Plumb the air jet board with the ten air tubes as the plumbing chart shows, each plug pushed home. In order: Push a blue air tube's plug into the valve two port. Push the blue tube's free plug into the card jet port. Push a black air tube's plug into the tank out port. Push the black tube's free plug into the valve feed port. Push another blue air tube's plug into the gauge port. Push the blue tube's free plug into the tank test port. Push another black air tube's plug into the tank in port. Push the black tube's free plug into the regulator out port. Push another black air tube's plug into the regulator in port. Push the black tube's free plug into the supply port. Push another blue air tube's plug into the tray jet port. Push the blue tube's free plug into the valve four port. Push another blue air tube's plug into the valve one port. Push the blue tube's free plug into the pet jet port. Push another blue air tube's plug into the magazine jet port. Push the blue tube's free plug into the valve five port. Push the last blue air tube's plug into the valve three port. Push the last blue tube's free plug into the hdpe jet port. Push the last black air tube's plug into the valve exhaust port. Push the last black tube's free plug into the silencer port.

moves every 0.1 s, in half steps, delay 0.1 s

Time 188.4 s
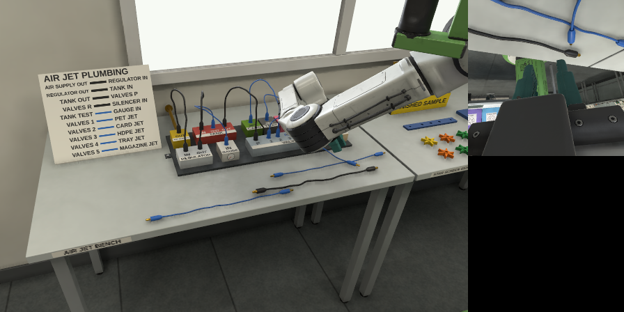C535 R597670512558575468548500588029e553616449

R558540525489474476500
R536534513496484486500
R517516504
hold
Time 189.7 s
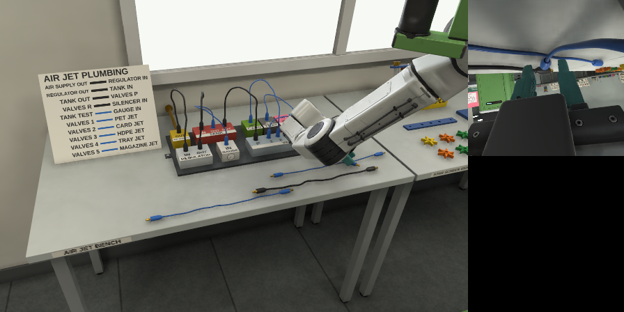C535 R606685515573564475532501595032e563624450

R500500500500500500505
R500500500500500500500
hold
hold
hold
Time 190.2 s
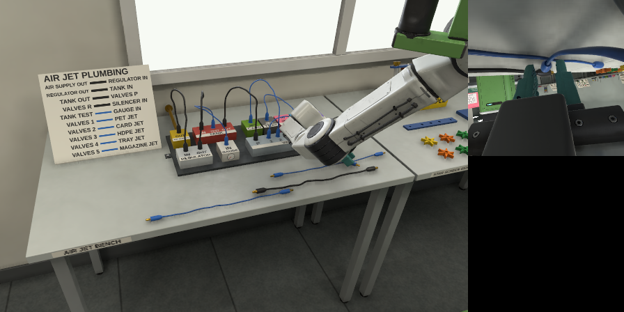C535 R606685515573564475532500595027e563624450

R507500500500498500500
R512502500500498500473
R509502499
hold
hold
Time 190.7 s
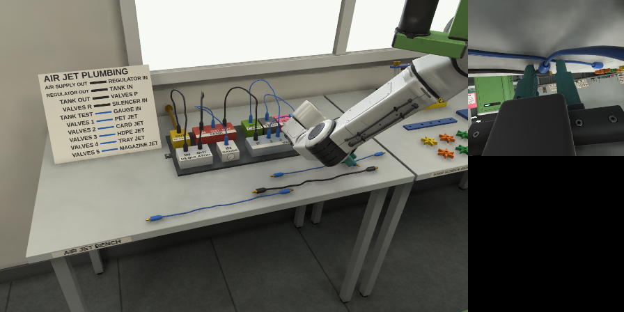C535 R608685515573564476531500595027e564625449

hold
hold
hold
hold
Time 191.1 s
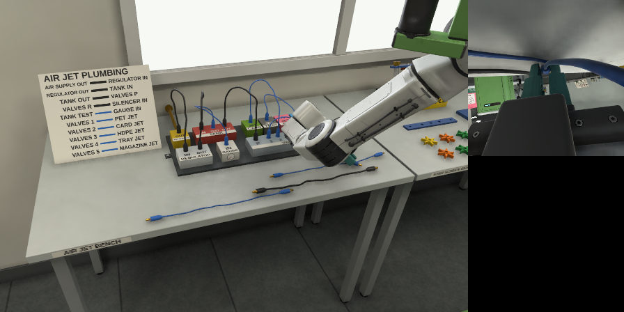C535 R608685515573564476532500595013e564625449

R502494499501500502500
R501468497504500510500
R498438497507502519500
R493416507511504533500
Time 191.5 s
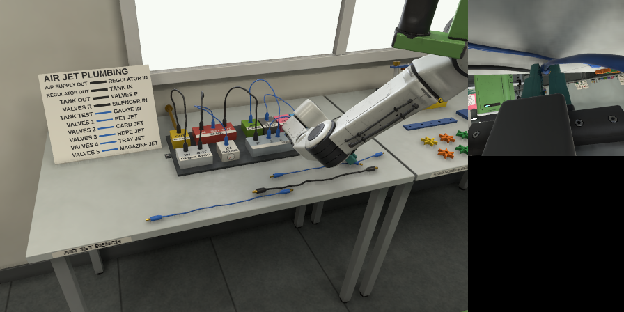C535 R608681514570568477532500595013e561624446

R483412522514504545500e446448513
R464430549520506554500e443432545
R444454573523506559500e453426568
R435470591524506561500e469426579
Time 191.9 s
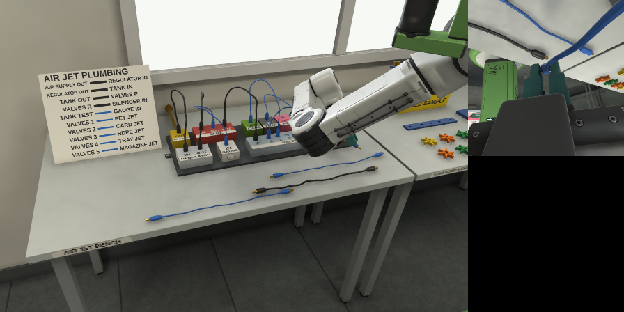C535 R602665521541590484535500594013e551611454

R432478598524506561500e480426581
R429488597527506561500e491432576
R425496595527506561500e501442568
R422498594529506560500e507450564
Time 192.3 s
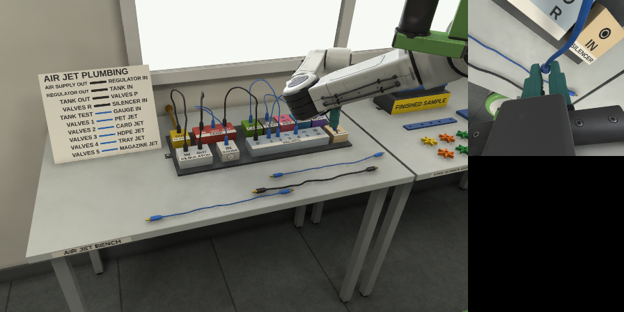C535 R587662541498600500539500592013e548597470

R422498597529506560500e515456561
R420498598529506560500e524464561
R421500595526504557500e530472555
R416512581522504545500e528488541
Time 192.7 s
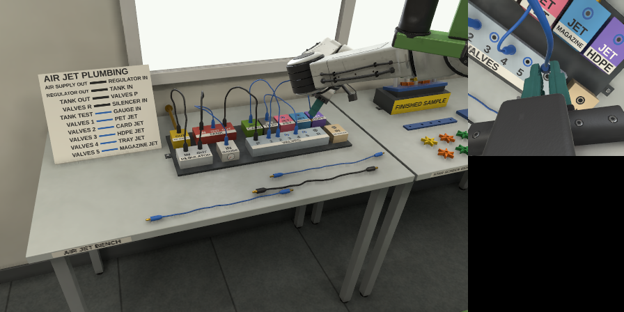C535 R571661561457588520543500590013e553589483

R416526565515504531500e523500526
R425534545e515508512
R442534527503500505500e510510505
R467522511
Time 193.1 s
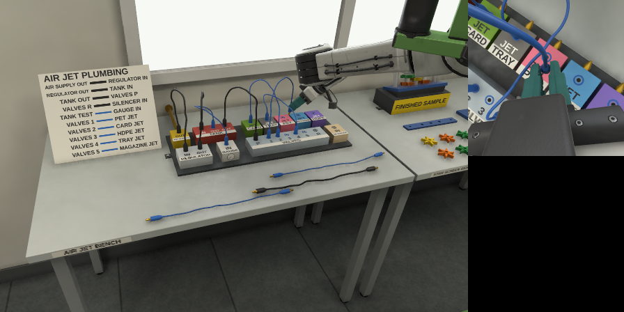C535 R555666574443577528544500590013e557589487

hold
hold
hold
R499502498
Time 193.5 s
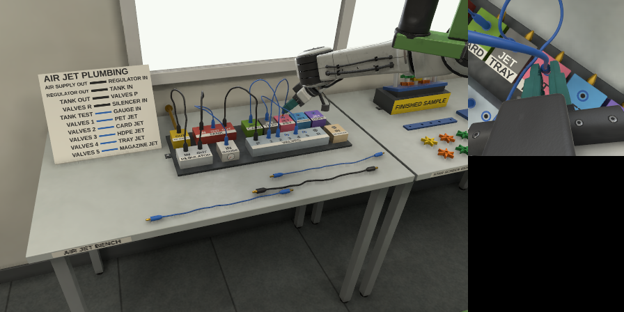C535 R552667575442576529544500590013e557590487

hold
hold
R500502500503502493500
R499504503505502490500
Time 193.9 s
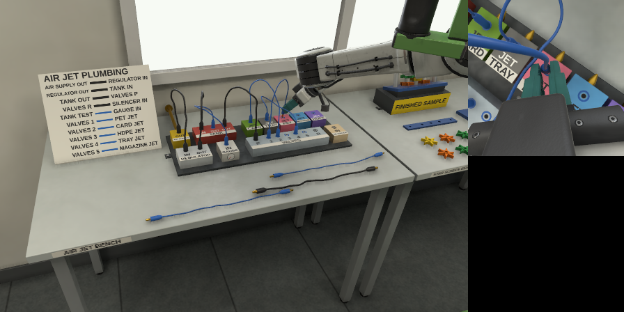C535 R552668575443577529544499590013e557590486

R498508501
R501512502
R501512502
R501512502
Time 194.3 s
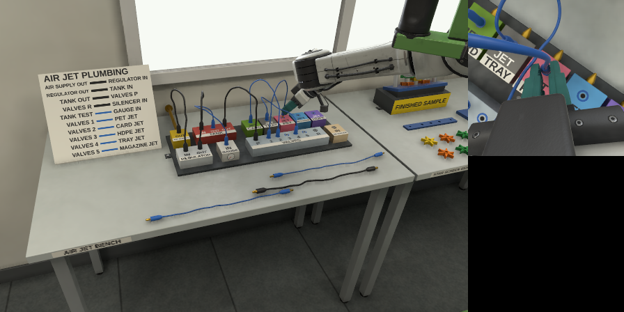C535 R552670575446578531545496589013e556592485

R501514502
R501514502
R503516501
R503518501
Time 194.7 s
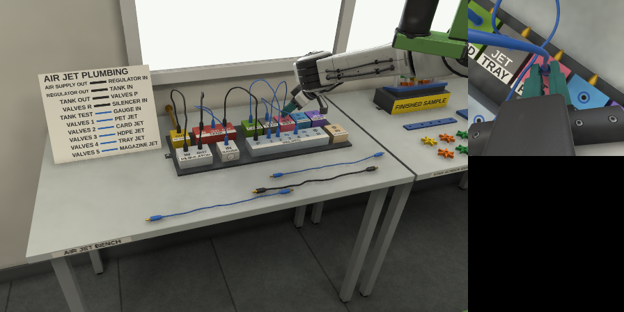C535 R552671576445578531545496589013e557593486

R502520499
R502518499
R502520499
R502522499
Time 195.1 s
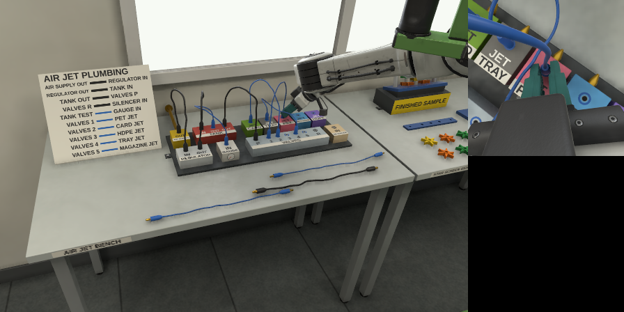C535 R552673576445577531544496589013e558593486

R500500500500500500500
R503496501501500497500
hold
hold
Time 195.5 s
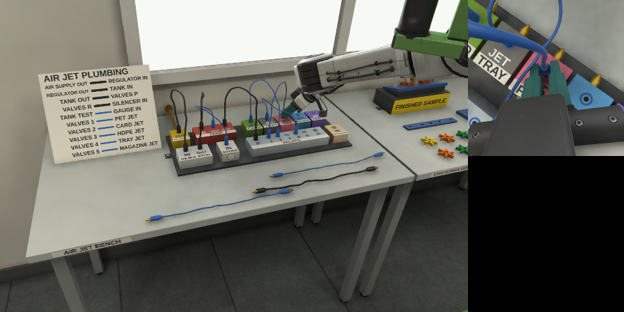C535 R552674575445578531544496590013e558594485

hold
hold
R504496500499500498500
hold
hold
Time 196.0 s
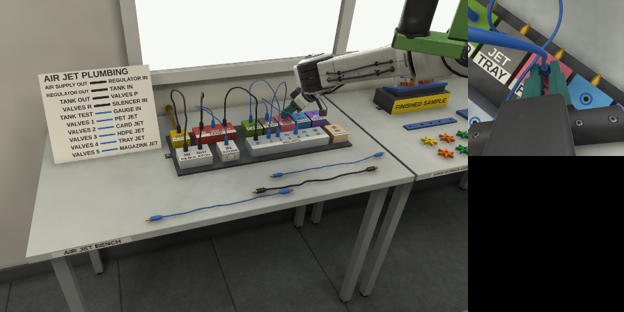C535 R552674575446579530544496590013e558594485

R500498500
hold
hold
hold
R500498500500500500515
R500498500500500500508
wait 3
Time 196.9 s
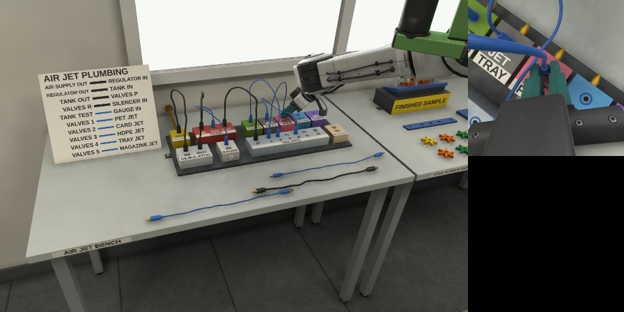C535 R552673576446579530544496590022e558594485

R502500499
R503500498
R523484488
R548466472
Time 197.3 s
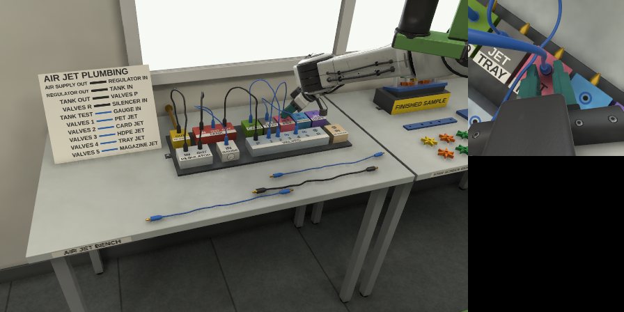C535 R554672575446579530544496590021e557594485

R562460449501500497500e473492477
R563468427498498494500e468496468
R559478410494494490500e467502459
R557486400491492486504e471512454
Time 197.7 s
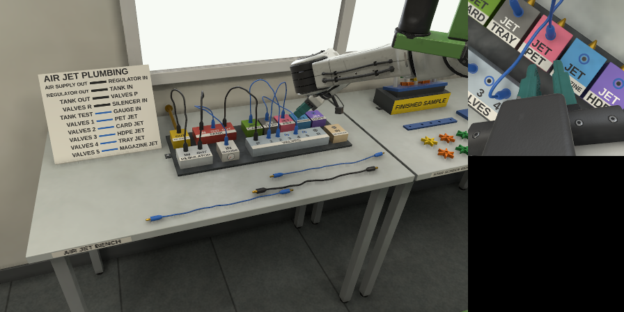C535 R567666561449581528543495590021e551593478

R553490389489488479500e471516443
R548494382486484471503e471522431
R543494381484480460500e472528418
R538498381482476452500e475536405
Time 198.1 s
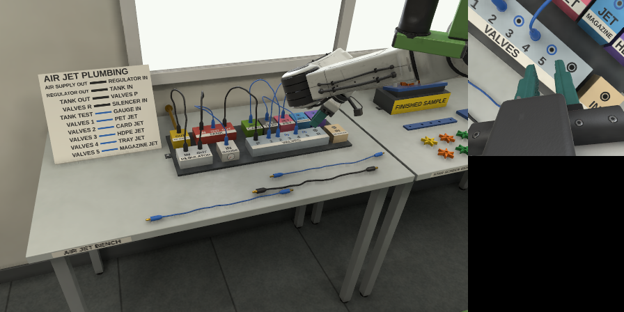C535 R577664537464592517532495595025e545597464

R520500386482472445500e478540386
R502506390483472442500e485542368
R477508401487472442500e493536358
R458508411491474444503e503528359
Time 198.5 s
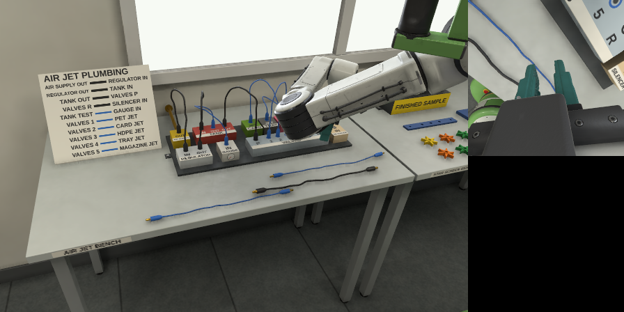C535 R578664514501600503512497599024e542605437

R441506419495474447500e511524368
R435506423497476450504e520520381
R431510425499478453500e527518400
R431518428502478454505e533518418
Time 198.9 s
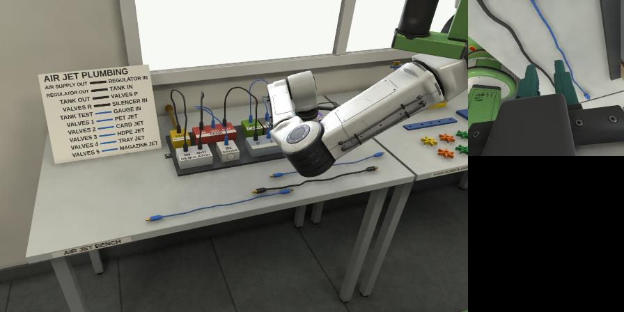C535 R565666498536593504494498600028e546609412

R429524429503478456500
R428524427505478456500
R429528424507478455500
R432532427508478457500
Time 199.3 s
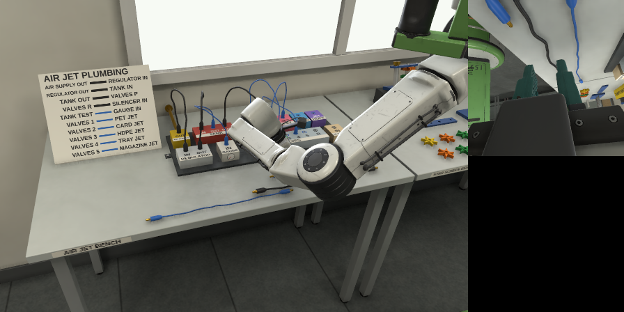C535 R550671482563576516477499597029e553614401

R449538442506482465500
R472542463506488475500
R488530481502494489500
R498512494501498497500
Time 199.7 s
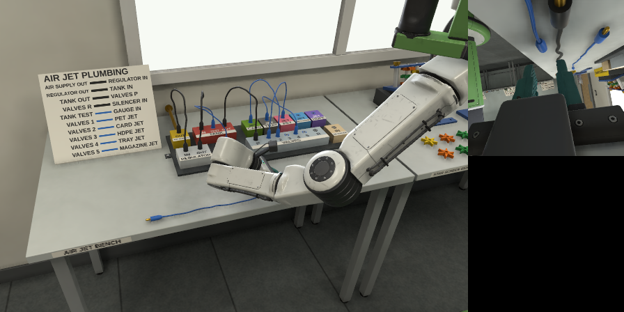C535 R542679473575561526467500594029e555617403

hold
hold
R505514504498500501492
R511526507497502499500
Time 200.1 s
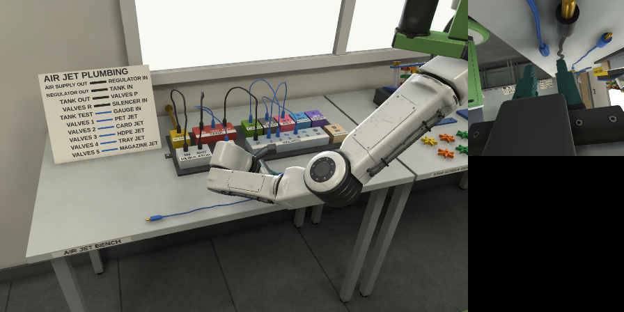C535 R543680473574562526467500594029e555617403

R514530508
R510526505e500504507
R506516501
R503504501501500502479
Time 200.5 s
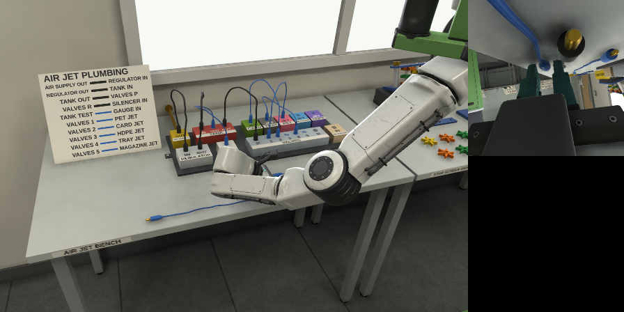C535 R545686474575561525468501595021e555618405

hold
hold
R500500500
R503496501498500501500
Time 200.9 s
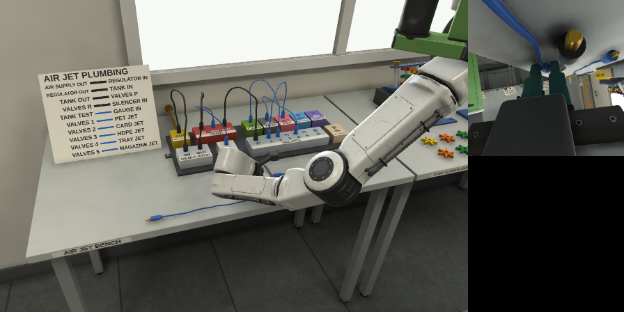C535 R545685474574562525468500595013e556618405

R521480510498502504500
R542462521496504509500
R567458531495506518500
R583464538493508523500
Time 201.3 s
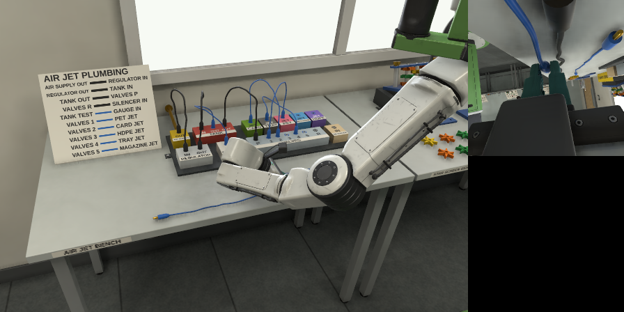C535 R553679478570568521470501595013e558619400

R595468537493508523500e514502481
R595468534493508523500
R593470536495508522500
R593474538495510522500
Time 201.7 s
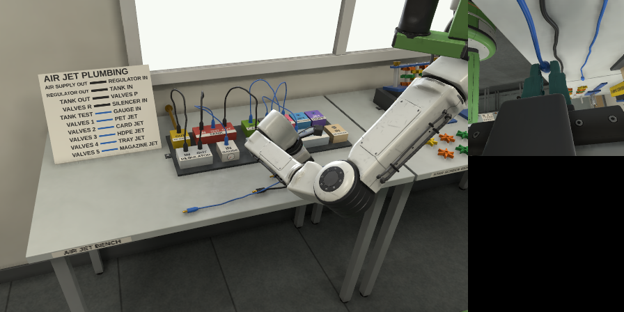C535 R573673486558580514476501597013e560619398

R594478540494510525500
R594480540494508525500
R595482542496508524500
R594484547497508525500
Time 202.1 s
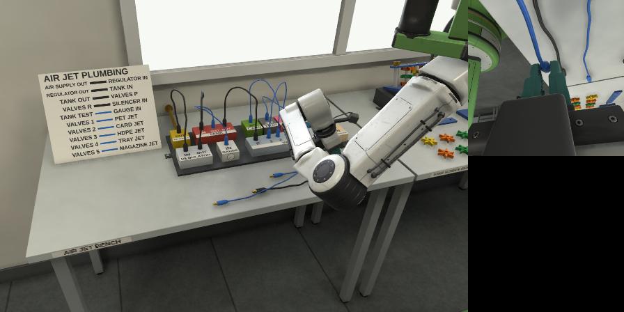C535 R592669495543590507482501598013e558621408

R595488546497508525500e495514598
R599494544497508525500
R597494545497510525500
R585492553497510525500
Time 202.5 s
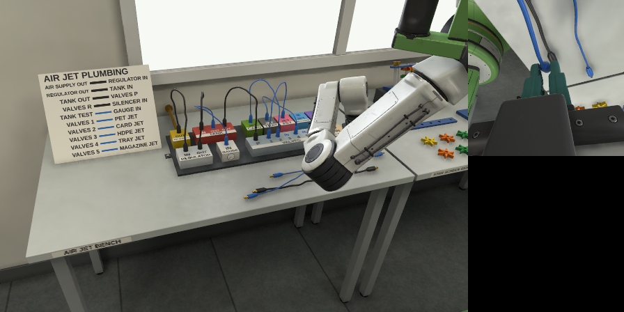C535 R613667505526597502488501599013e560625431

R542492573499508524500
R496490590499506522500e508476613
R458492595500506519500e490460596
R440494592502506518500e484454579
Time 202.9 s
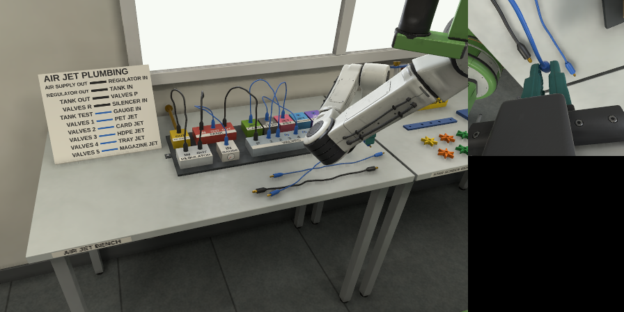C535 R614665522510599499493501600013e562622455

R429498590501508521500e485450573
R427500591500510526500e489446576
R428500593500510531500e496442580
R429496594503512534500e504440581
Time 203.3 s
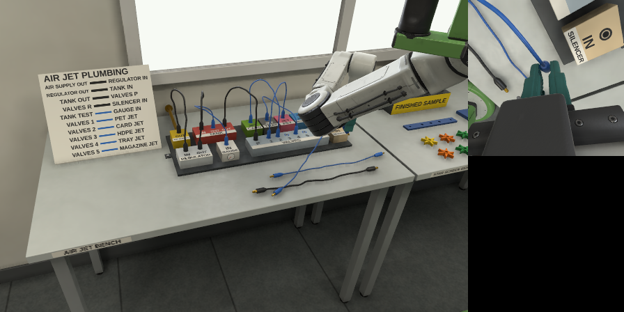C535 R600665541492600499499501600013e560611471

R427494594503514538500e510440579
R427494594504514540500e519442575
R422496594504514540500e525446569
R415498594507514541500e531452563
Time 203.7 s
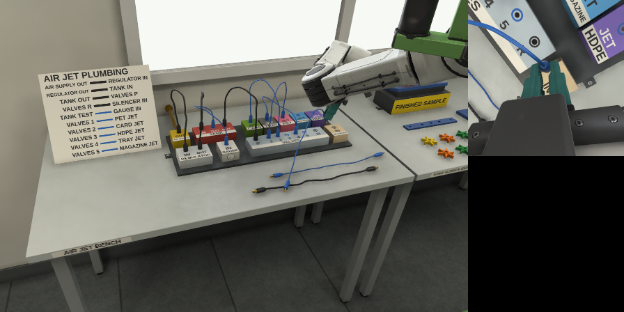C535 R585665561465594502509501600013e564599488

R417502593507514541500e539460558
R426504589507514541500e549466554
R446512567506512532500
R465520541506508520500
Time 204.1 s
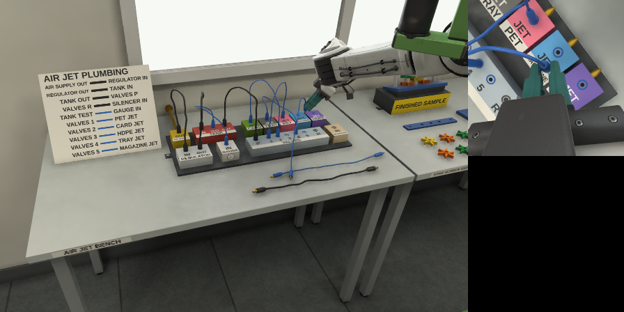C535 R571666578442581510517501598013e574592499

R480516517
hold
R496500500
R497500499
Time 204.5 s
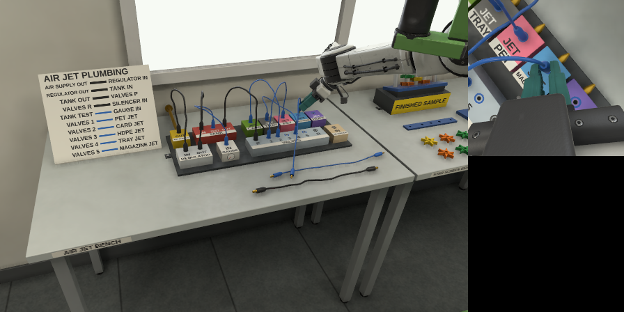C535 R569668581440579512519500598013e576593500

hold
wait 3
R499500498
hold
R500500500
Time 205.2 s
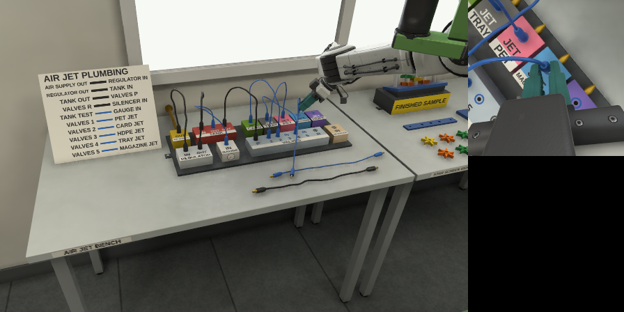C535 R568668580440579512519500598013e576593500

hold
hold
R500500500
R501502502498500501500
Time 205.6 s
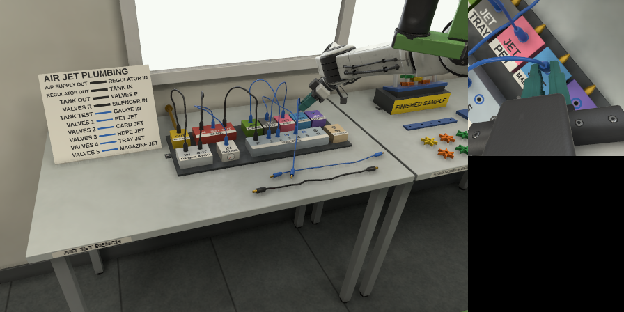C535 R568668581440579512519500598013e576593500

R502506503
R502508503
R498510501
R500510500
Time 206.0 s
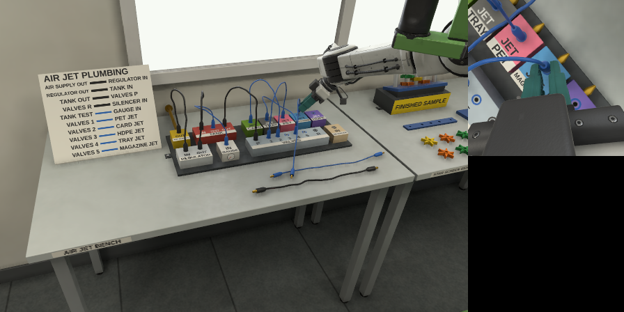C535 R568670581439579511519501598013e578593501

R500512500
R500512500
R499514503
R499516503
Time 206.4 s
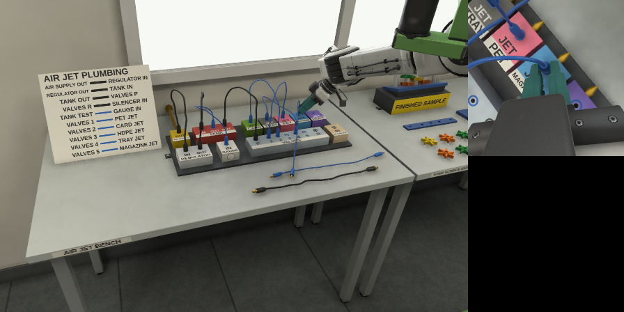C535 R568672581439579511519501598013e580594501

R499514503
R501514502
R501516502
R500518500
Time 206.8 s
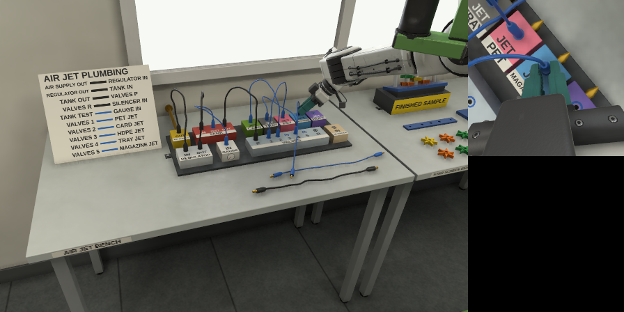C535 R568674581438578511518501598013e581594502

R501518502
R500500500500500500500
R501500502501502497500
hold
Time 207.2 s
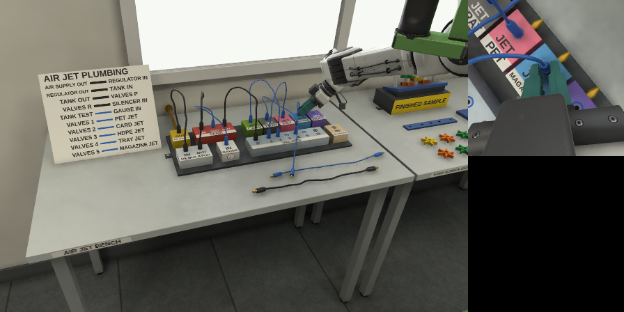C535 R568674581438578511519501598013e581595502

hold
R501500502500500500500
hold
hold
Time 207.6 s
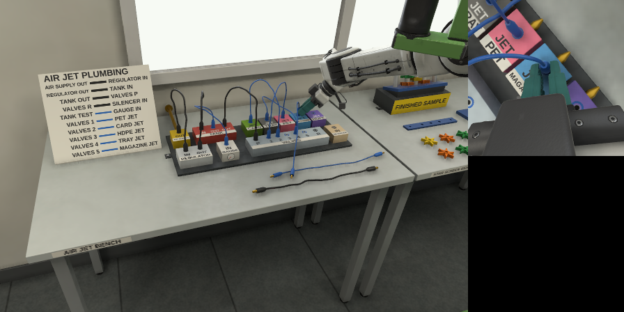C535 R568674581438578511519501598013e581595502

hold
R501500502502502499500
hold
hold
hold
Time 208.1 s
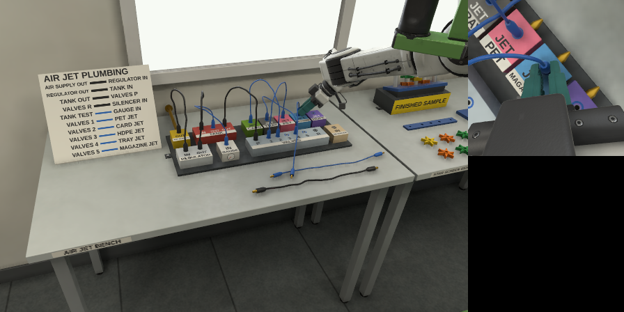C535 R568674581438578511519501598013e581595501

R501500502501500497514
R501500502501500497508
hold
hold
hold
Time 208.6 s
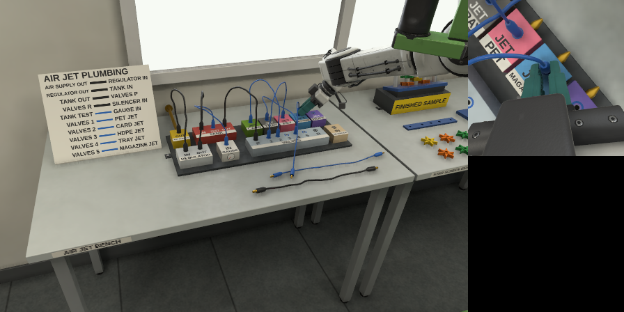C535 R568674581439579511519501598016e581595501

hold
R514490496
R540476489
R556466472498508494500e465492486
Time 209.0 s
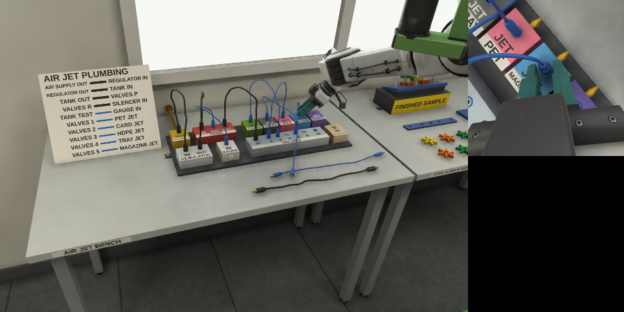C535 R571673581439579512519500598021e580595501

R557466448495522484500e428494461
R547474425492534477505e406504437
R540482413488542470500e404510419
R533488410483546466503e412510414
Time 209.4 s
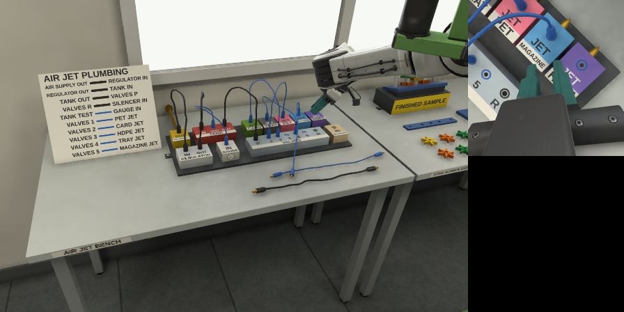C535 R582667569452586519537500593021e562595489

R526490410479548466500e426506417
R526494410475550468500e439504425
R527496412474550469500e452502436
R523500412470550472500
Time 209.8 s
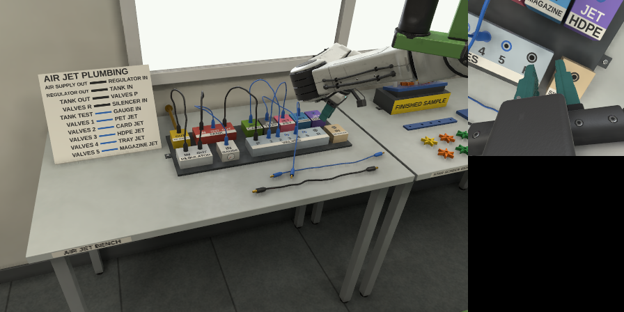C535 R588665551480597517567501574024e549596473

R517500414470550474500
R503504418467550478500
R485506427465550482500
R464508435463548483503
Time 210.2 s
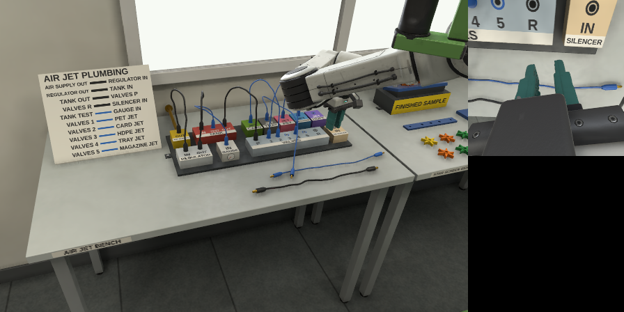C535 R590665533500600498589501546024e544595465

R445506440461548487500e486476497
R433506443461550491504e488470507
R426504447461550494500e494470516
R424508447461548499500e498476520
